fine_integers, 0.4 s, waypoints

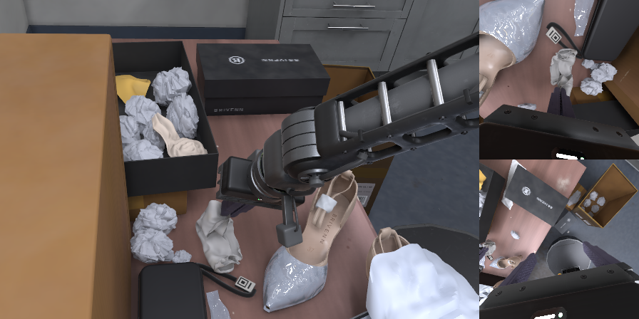R 462 22 376, 0 0 -100, 0 -100 0, 110. L 461 486 75, 46 -18 -87, 73 63 26, 2. Camera 220 899 600, 37 -65 -66, -82 -57 10
46181,2200,37575,31404,16,-32,11000,46086,48553,7480,11627,23520,592,183

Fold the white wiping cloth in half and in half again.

46177,2185,37567,31408,14,-14,11000,44666,51280,4805,10401,21907,-1114,9
